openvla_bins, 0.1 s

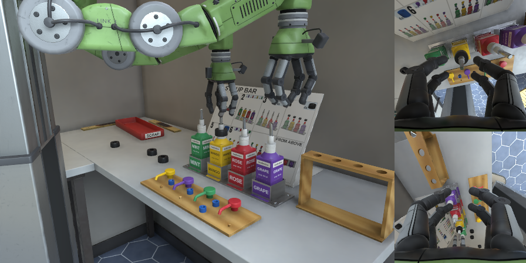R 203 -73 698, 3 96 27, -88 15 -45, 32, tips 18 -24 146, 18 24 146, -18 24 146, -18 -24 147. L 75 -67 984, 3 96 26, 41 23 -89, 47, tips 18 32 146, 18 -31 146, -18 -31 147, -18 31 146. Base. Camera 1220, -3 -96 -27

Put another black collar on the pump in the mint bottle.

128 128 128 128 128 128 65 128 128 128 128 128 128 128 128 128 128 128 128 129 117 140 127 109 123 95 128 128 128 128 128 128 128 128 128 128 128 128 128 128 128
